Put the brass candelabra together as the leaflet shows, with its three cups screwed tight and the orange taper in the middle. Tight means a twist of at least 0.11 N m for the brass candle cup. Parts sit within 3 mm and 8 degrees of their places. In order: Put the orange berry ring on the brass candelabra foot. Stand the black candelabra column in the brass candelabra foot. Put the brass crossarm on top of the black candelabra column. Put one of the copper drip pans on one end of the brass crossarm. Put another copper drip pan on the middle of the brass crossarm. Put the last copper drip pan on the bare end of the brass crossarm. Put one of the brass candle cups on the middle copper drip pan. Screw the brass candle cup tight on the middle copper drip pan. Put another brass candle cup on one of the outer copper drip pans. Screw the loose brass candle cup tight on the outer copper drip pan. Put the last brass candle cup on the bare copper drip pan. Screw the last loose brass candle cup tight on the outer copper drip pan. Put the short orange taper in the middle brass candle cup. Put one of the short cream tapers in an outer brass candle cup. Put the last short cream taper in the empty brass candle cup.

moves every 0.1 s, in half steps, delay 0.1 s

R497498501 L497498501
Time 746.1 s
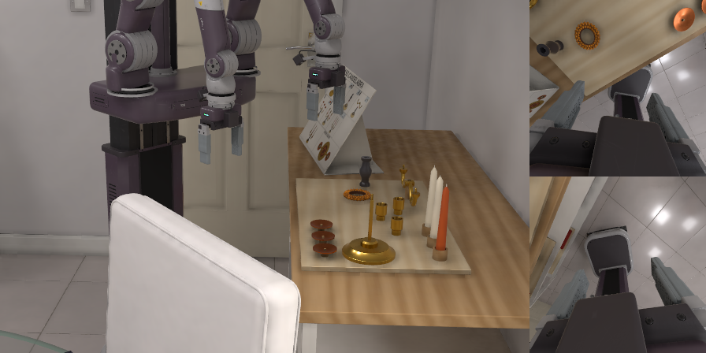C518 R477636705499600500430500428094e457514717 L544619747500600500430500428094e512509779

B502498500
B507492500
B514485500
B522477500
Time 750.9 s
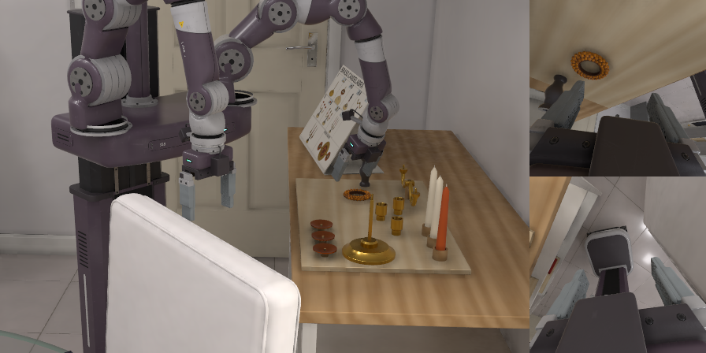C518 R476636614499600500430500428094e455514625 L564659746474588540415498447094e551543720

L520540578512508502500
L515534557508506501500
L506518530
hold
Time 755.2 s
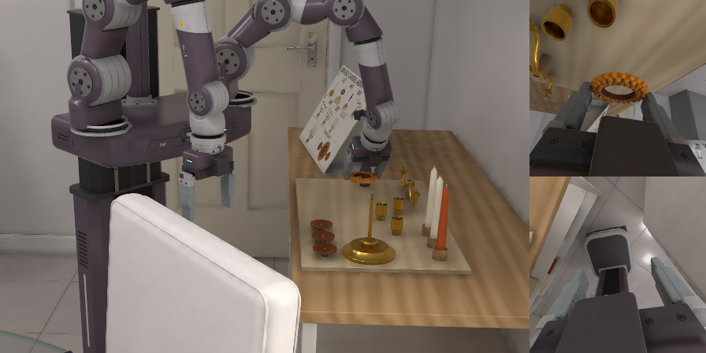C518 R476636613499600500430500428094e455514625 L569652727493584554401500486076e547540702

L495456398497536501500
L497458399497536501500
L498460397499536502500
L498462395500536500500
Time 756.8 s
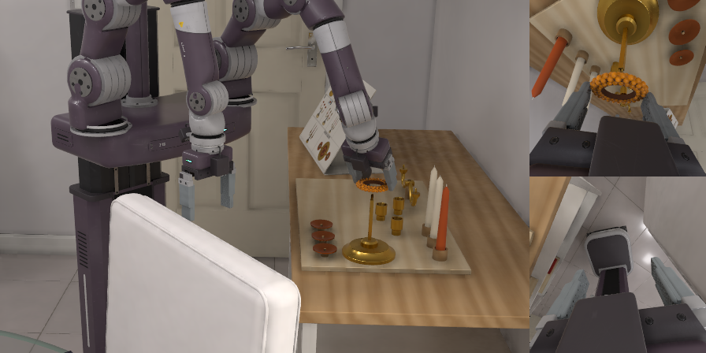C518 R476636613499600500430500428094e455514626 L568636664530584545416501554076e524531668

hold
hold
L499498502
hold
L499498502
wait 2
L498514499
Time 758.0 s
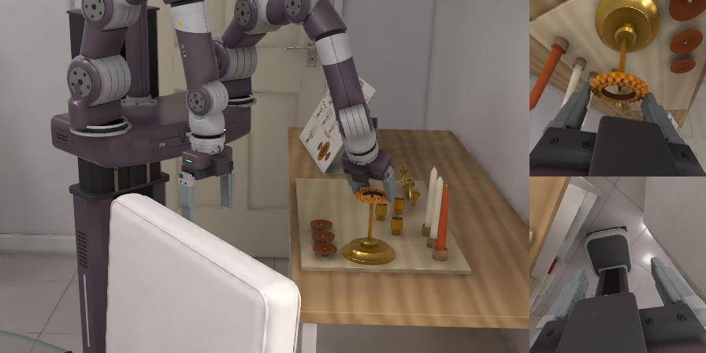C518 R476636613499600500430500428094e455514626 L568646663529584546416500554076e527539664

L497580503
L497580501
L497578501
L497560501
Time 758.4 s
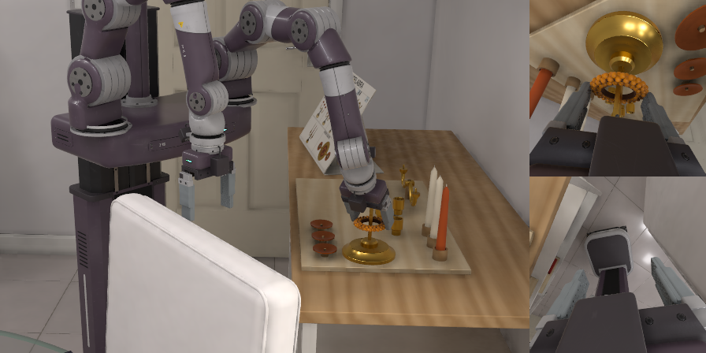C518 R476636613499600500430500428094e455514626 L568661663529584546416500554076e530550661

L497542501
L497530501
L497522501
L497512501
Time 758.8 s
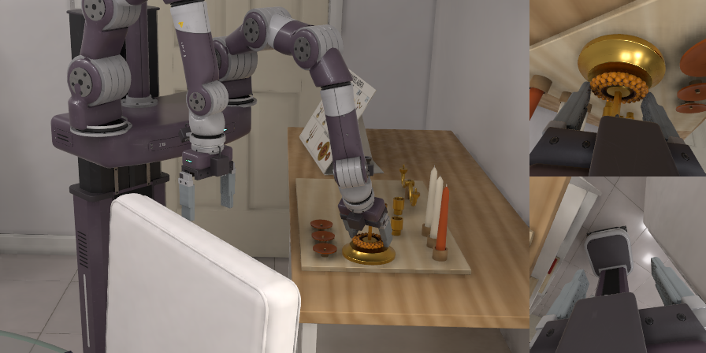C518 R476636613499600500430500428094e455514626 L568671663530584546416500554076e531559659

hold
hold
L499502502499500502518
hold
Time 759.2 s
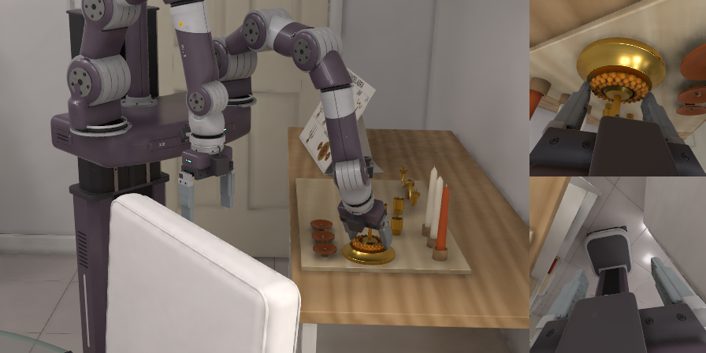C518 R476636613499600500430500428094e455514625 L568671663530584546416500554078e531560659

hold
hold
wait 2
L494486493
L488472485
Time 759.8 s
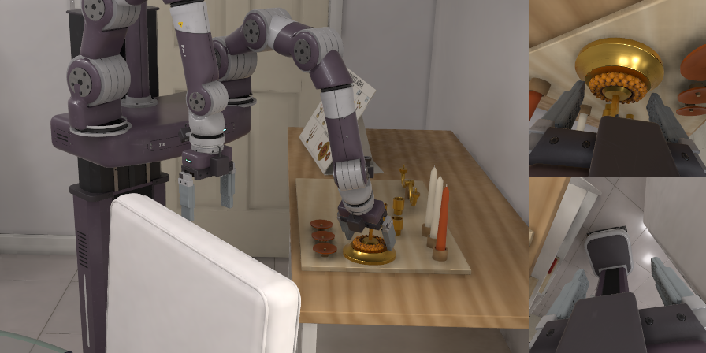C518 R476636613499600500430500428094e455514625 L567671663529584545416500554094e531560659

L485456477
L484446481500498500500
L490434511497488501500
L497430548494476504500
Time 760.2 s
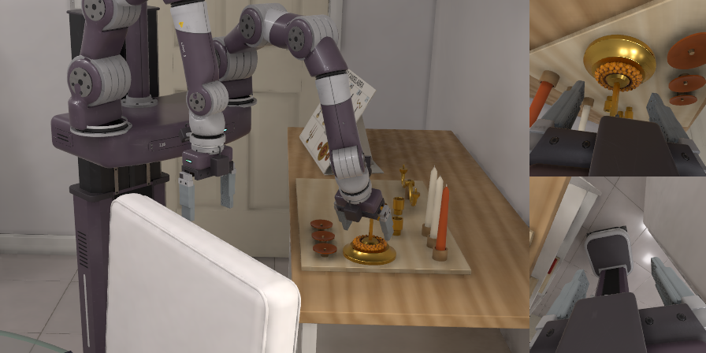C518 R476636613499600501430500428094e455514626 L565662659529584545415500553094e528554658

L504442581492468505500
L507458601490466505500
L507470607488464504500
L506476609488462504500
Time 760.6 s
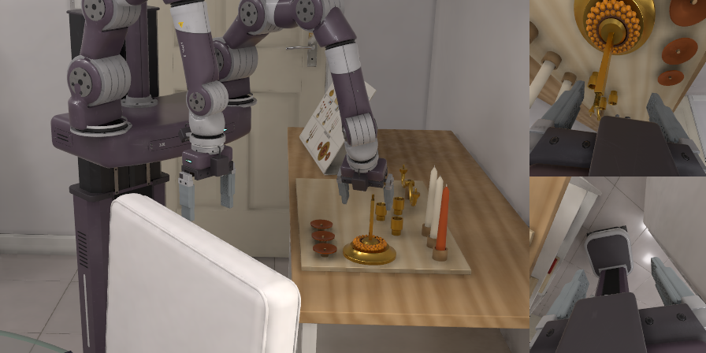C518 R476636613499600501430500428094e455514625 L566651676516588544406501533094e532540670

L505482608488460504500
L506486609488458504460
L506490609487456501460
L506492609485456501466
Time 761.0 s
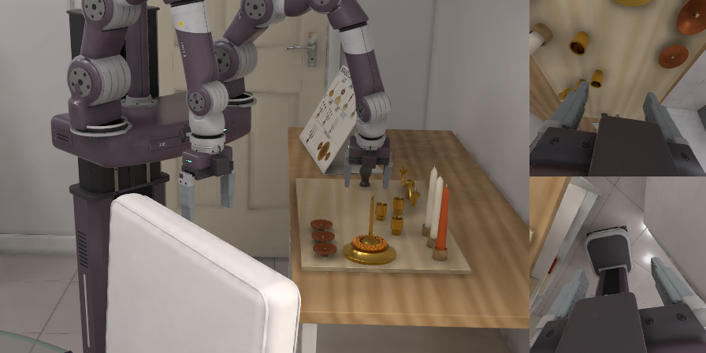C518 R476636613499600501430500428094e455514625 L568648699502593537400500505067e538533687

L509492608485456499500
L509494608486456497500
L510496606487456495500
L510498606487456495500
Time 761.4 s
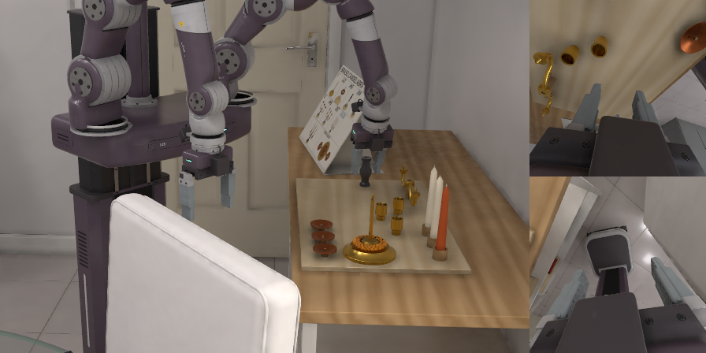C518 R476636614499600501430500428094e455514625 L570647724492597523405499469048e543530712

L512498607488458493500
L511500609488458491500
L513500609490458492500
L511502609490458492500
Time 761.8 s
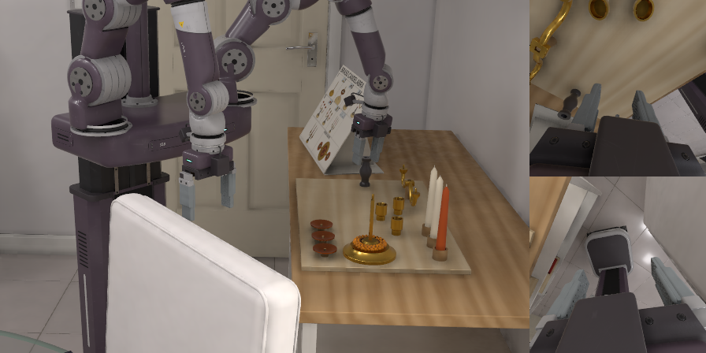C518 R476636614499600500430500428094e455514625 L573647743491599512416499445048e544530727

L513504609491460490500
L513506609493462489500
L513508609495466490500
L512510605495468490500
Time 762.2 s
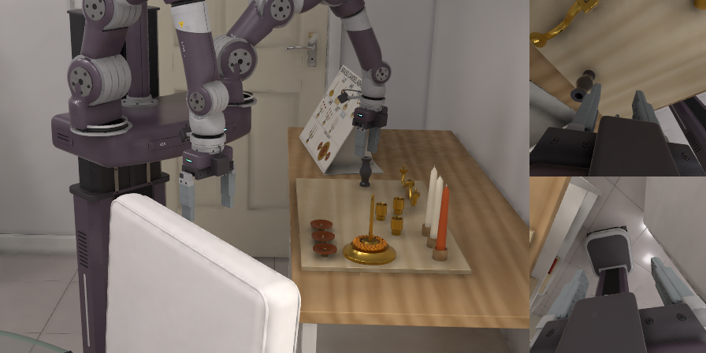C518 R476636614499600500430500428094e455514625 L576649768496600503437499422048e542536747

L510514587496474492500
L508514565498482493500
L503510537500490496500
hold
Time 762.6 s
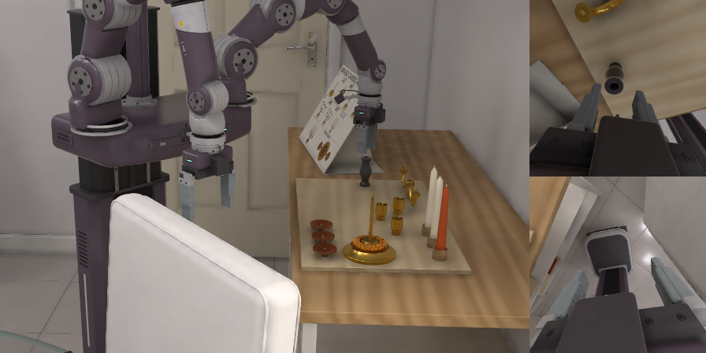C518 R476636614499600500430500428094e455514625 L578652782500600499448499415048e541542756

hold
hold
hold
hold
L501520496
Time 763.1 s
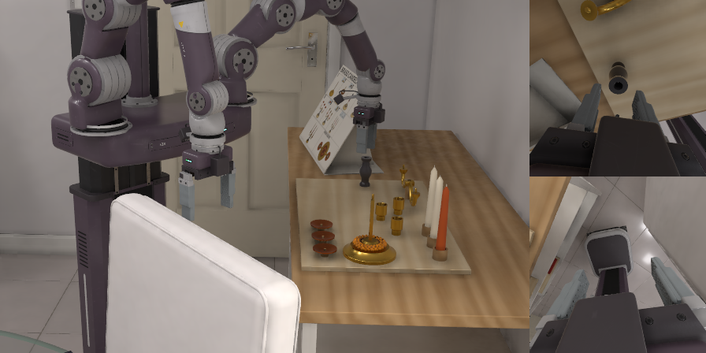C518 R476636614499600500430500428094e455514625 L578652783500600500449500414048e540543757

L502540494
L502544494
L501534498
L498518499
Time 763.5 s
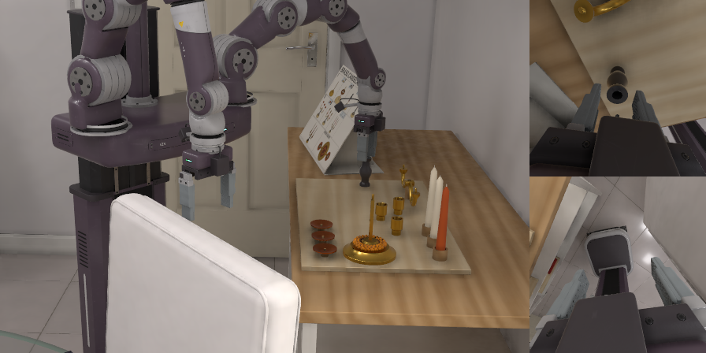C518 R476636614499600500430500428094e455514625 L580659782500600500449500414048e543549758

hold
hold
L498498499500500500460
L498498499500500500460
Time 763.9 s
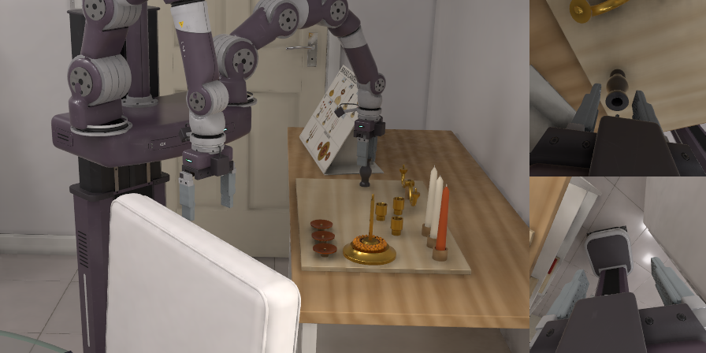C518 R476636614499600500430500428094e455514625 L579661782500600500449500414048e543550758

L498498499500500500460
L498498499500500500490
L498496499500500500490
L498484499500500500490
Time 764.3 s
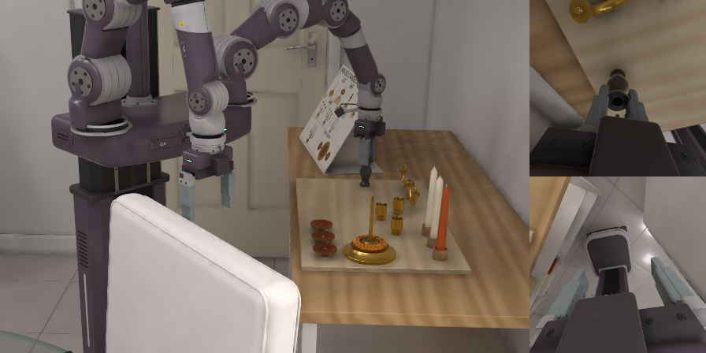C518 R476636614499600500430500428094e455514625 L579661782500600500449500414028e543550758

L498472499
L497460501
L496458500
L498470499
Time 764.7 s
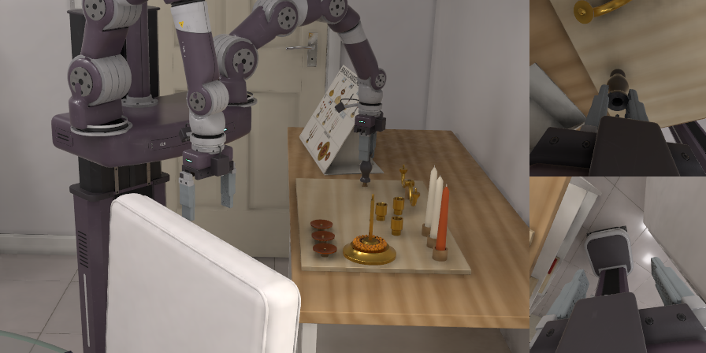C518 R476636614499600500430500428094e455514625 L579655782500600500449500414028e541544757

hold
L498496499
hold
L497494497
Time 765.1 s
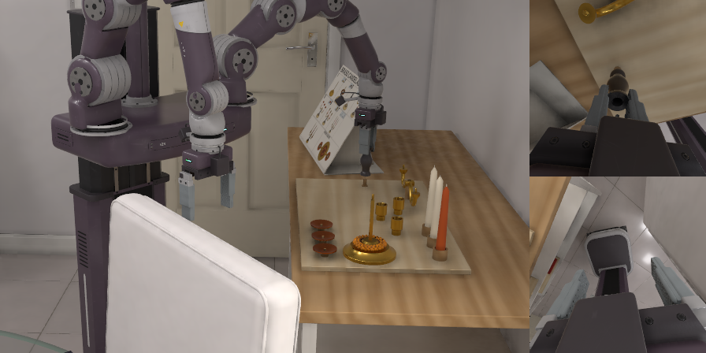C518 R476636614499600500430500428094e455514625 L579653782500600500449499414028e541544756

L495482483501504498500
L494466466501512498500
L491454437500520500500
L488452410499524502500
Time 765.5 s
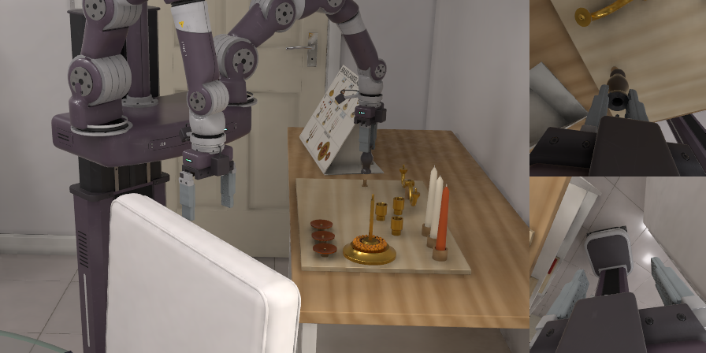C518 R476636614499600500430500428094e455514625 L579648777501600500444501417028e540537751

L486456394499528502500
L485460392497532501500
L485464392497534501500
L485468392497534501500
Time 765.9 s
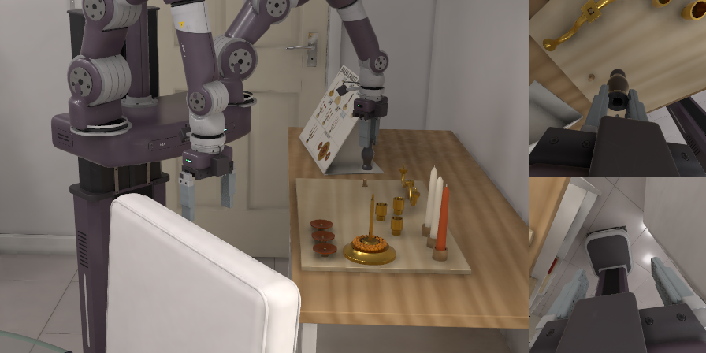C518 R476636613499600500430500428094e455514625 L576641758500600501430501429028e538528741

L485470390497536501500
L485470390498538499500
L485470390498538499500
L484472387497538501500
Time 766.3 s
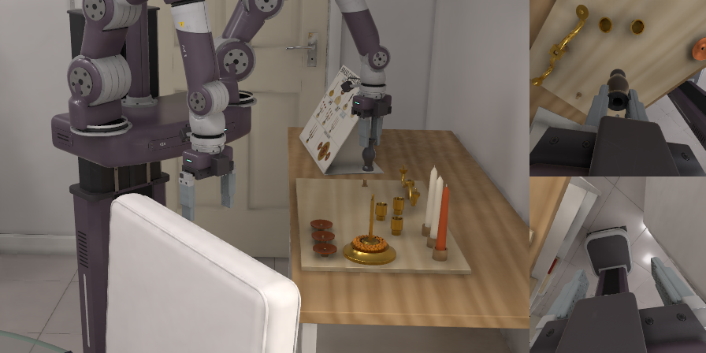C518 R476636614499600500430500428094e455514625 L573634733501600501412501452028e534519724

L484474387497538501500
L486474388497538501500
L486474388497538501500
L486476388497538501500
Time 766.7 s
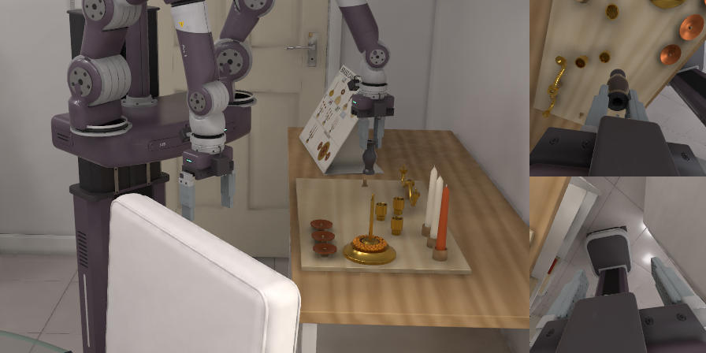C518 R476636613499600500430500428094e455514625 L571629712500600501403500474028e531515714

L484478387498536499500
L484478387498534499500
L484478387497534501500
L486480388497534501500
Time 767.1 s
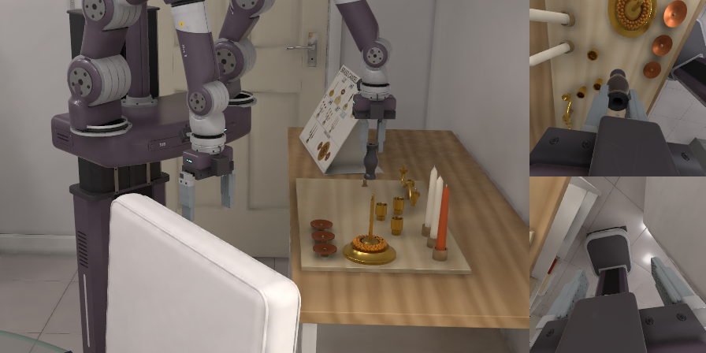C518 R476636613499600500430500428094e455514625 L568624686500600501400500503028e526513699

L486484388497532501500
L487486391498528499500
L487492408498522499500
L490500430498516499500
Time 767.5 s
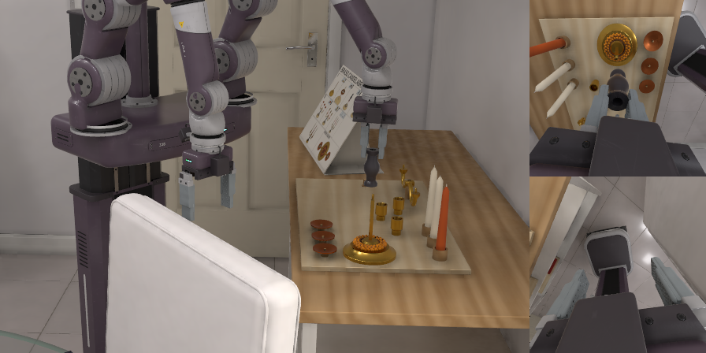C518 R476636613499600500430500428094e455514626 L565622666500600501403500523028e524515691

L495502462497510501500
L499500487
hold
hold
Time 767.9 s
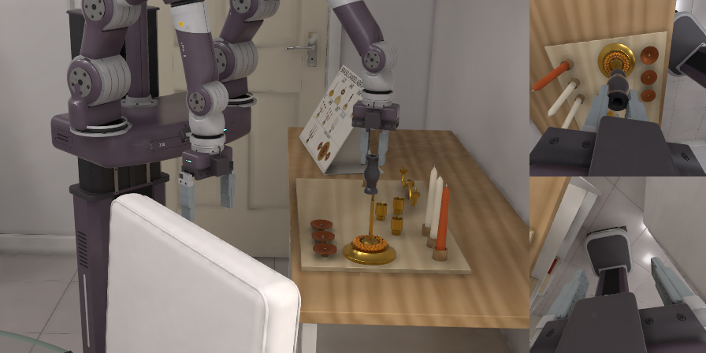C518 R476636613499600500430500428094e455514626 L564622656500600500405500531028e524516686

hold
hold
L502500511
L506502524
L508506524
